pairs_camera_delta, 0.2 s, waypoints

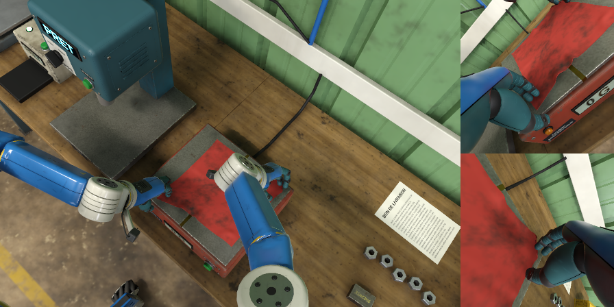R 105 107 988, 19 68 70, 65 -63 43, 40, tips 14 40 124, 21 94 126, 4 95 125. L -195 129 957, -10 49 86, -64 63 -43, 41, tips 16 -39 124, 21 -95 125, 4 -96 125. Base. Camera 937, 6 -46 -89

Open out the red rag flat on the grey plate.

R: position x=+0 y=+0 z=+0 rotation rx=-0.2 ry=+0.0 rz=+0.1 grip=+1 thumb thumb_x=+0 thumb_y=+0 thumb_z=+0 index index_x=+0 index_y=+0 index_z=+0 middle middle_x=+0 middle_y=+0 middle_z=+1 | L: position x=-1 y=+1 z=+3 rotation rx=-0.5 ry=-0.5 rz=+0.1 grip=-1 middle middle_x=+0 middle_y=+0 middle_z=+0
